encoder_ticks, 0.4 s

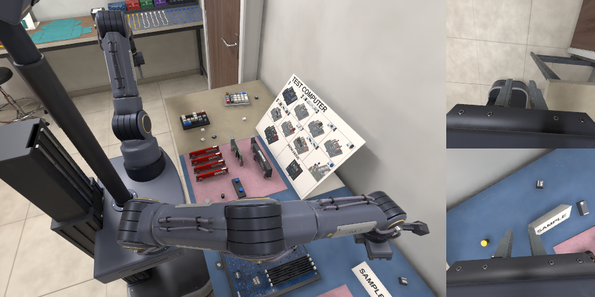R joints 24 46 15 60 -38 56 23, 641 -426 86, 28 -13 -95, -41 -91 0, 28. L joints 68 16 -22 79 6 66 0, 101 679 133, 0 0 -100, 100 -1 0, 29. Torso joints 505. Base. Camera 189 -512 770, 20 64 -74, 95 -32 -2
2318,2570,2213,2733,1611,2684,2305,28,2820,2228,1798,2946,2116,2803,2048,29,505,0,0,2048

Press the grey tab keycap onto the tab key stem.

2324,2749,2183,2421,1609,2698,2280,28,2820,2228,1798,2946,2116,2803,2048,29,505,0,0,2048
